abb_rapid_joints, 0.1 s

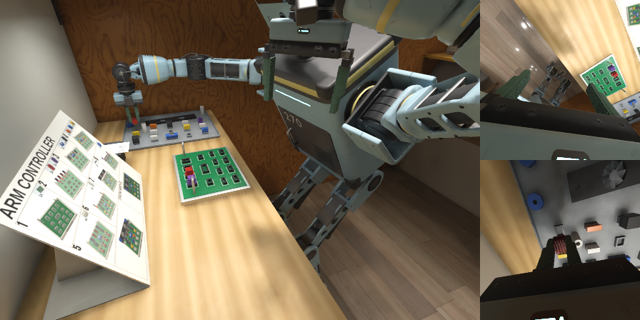R joints 121 50 -89 43 -91 90 -91, 611 -556 871, 0 0 -100, -99 10 0, 21. L joints 163 52 -85 113 -49 112 -78, 354 241 1160, 0 0 -100, 52 -86 0, 110. Torso joints 349. Base. Camera 630 556 1293, -38 -75 -54, -89 45 0
T_ROB_R: MoveAbsJ [120.6,50.3,-89.0,43.3,-90.7,90.2,-91.1], vmax, fine, tool0;
T_ROB_R: g_MoveTo 20.9;
T_ROB_L: MoveAbsJ [162.6,52.1,-84.8,113.5,-48.8,112.2,-77.7], vmax, fine, tool0;
T_ROB_L: g_MoveTo 110.0;
Set_torso [349.1];
Set_base [0.0,0.0,0.0];

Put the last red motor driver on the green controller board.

T_ROB_R: MoveAbsJ [122.8,53.6,-90.1,56.0,-90.0,92.2,-90.7], vmax, fine, tool0;
T_ROB_R: g_MoveTo 11.9;
T_ROB_L: MoveAbsJ [162.0,52.4,-85.1,114.1,-49.3,111.6,-77.8], vmax, fine, tool0;
Set_torso [354.1];
